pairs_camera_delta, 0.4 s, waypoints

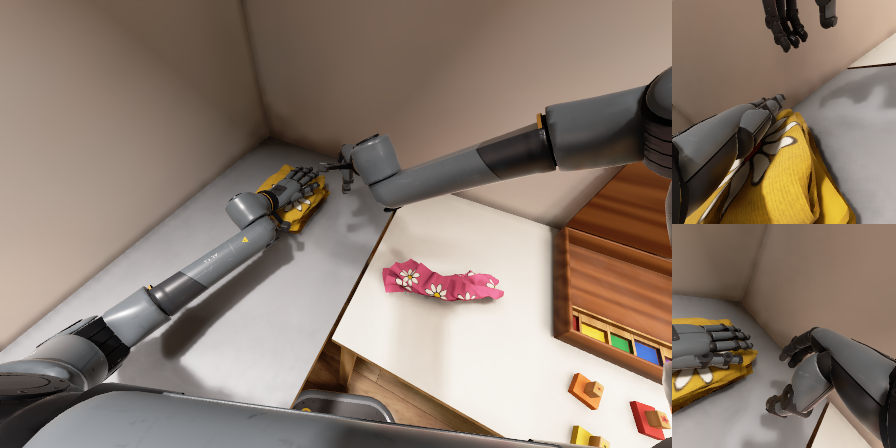R 23 -123 665, -15 45 88, -1 -89 46, 57, tips 16 10 124, 27 83 125, 6 84 125, -16 83 121. L -107 -64 773, 22 28 93, -40 90 -18, 28, tips 59 -103 74, 33 -143 97, 6 -153 101, -22 -144 96. Base. Camera 1371, 0 -63 -78

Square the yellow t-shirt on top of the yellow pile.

R: position x=+0 y=+0 z=+0 grip=+1 thumb thumb_x=+0 thumb_y=+0 thumb_z=+0 index index_x=+0 index_y=+0 index_z=+0 middle middle_x=+0 middle_y=+0 middle_z=+0 ring ring_x=+0 ring_y=+0 ring_z=+0 | L: position x=-4 y=-12 z=-13 grip=-1 thumb thumb_x=-4 thumb_y=-1 thumb_z=+0 index index_x=+0 index_y=+0 index_z=+0 middle middle_x=+0 middle_y=+0 middle_z=+1 ring ring_x=+0 ring_y=+0 ring_z=+0 | base forward=+0 left=+0 turn_left=+0.0
